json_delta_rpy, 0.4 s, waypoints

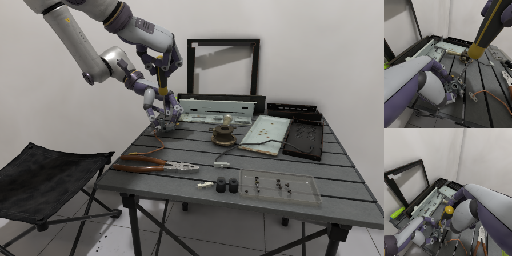R 567 24 190, 39 33 -86, 65 -76 0, 19, tips 13 33 137, 24 68 138, 6 68 138, -11 28 71. L 601 62 23, -30 -55 -78, -88 48 0, 31, tips 17 -29 136, 24 -73 137, 5 -79 137, -11 -28 70. Camera 145 -487 320, 66 63 -40, 69 -72 -1

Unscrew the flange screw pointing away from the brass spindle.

{"right": {"position": {"x": 2.4, "y": -0.1, "z": -0.2}, "rotation": {"roll": 0.0, "pitch": -0.2, "yaw": -1.2}, "grip": 0.04, "thumb": {"thumb_x": 1.6, "thumb_y": 16.1, "thumb_z": -4.2}, "index": {"index_x": 0.0, "index_y": -6.3, "index_z": -1.6}, "middle": {"middle_x": 0.0, "middle_y": -9.6, "middle_z": -4.5}, "ring": {"ring_x": 0.1, "ring_y": 0.0, "ring_z": 0.3}}, "left": {"position": {"x": -1.9, "y": -1.1, "z": -4.6}, "rotation": {"roll": 0.1, "pitch": 0.1, "yaw": -0.1}, "grip": 0.14, "thumb": {"thumb_x": -3.9, "thumb_y": -21.1, "thumb_z": -6.0}, "index": {"index_x": 1.0, "index_y": 5.0, "index_z": -1.0}, "middle": {"middle_x": -1.0, "middle_y": 17.0, "middle_z": -6.0}, "ring": {"ring_x": 0.1, "ring_y": -0.5, "ring_z": 0.1}}}
